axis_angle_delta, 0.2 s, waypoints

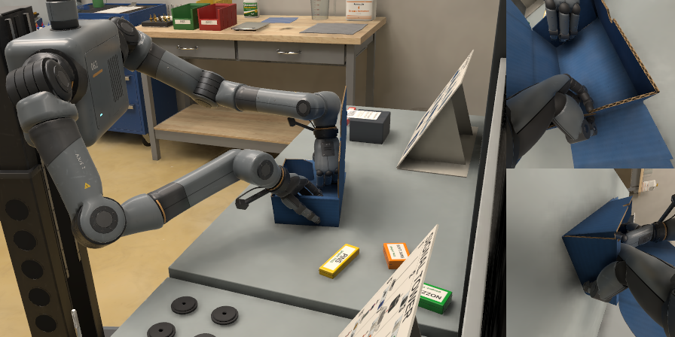R 611 -61 823, 68 -15 -72, 9 99 -12, 6, tips 16 36 122, 25 59 122, 6 57 123, -14 60 121. L 628 158 804, -3 35 -93, -15 92 35, 0, tips 14 -30 110, 24 -44 103, 6 -45 63, -14 -43 56. Base. Camera 616 -1233 1477, -12 91 -41, 99 10 -5

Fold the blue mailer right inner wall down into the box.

right position: 0.1 -0.1 -1.0; rotation: 0.11 -0.89 0.45 4.0; gripper: 0.0; thumb: 0.6 3.5 -1.9; index: -0.1 -1.3 -0.5; middle: 0.0 -0.8 -0.4; ring: 0.0 0.0 0.0
left position: 0.2 0.0 -0.2; rotation: -0.02 0.96 -0.28 0.1; gripper: 0.0; thumb: 0.7 -2.9 -1.8; index: -0.1 1.4 -1.0; middle: 0.0 0.0 0.0; ring: 0.0 0.0 0.0
base: 0.0 0.0 0.0
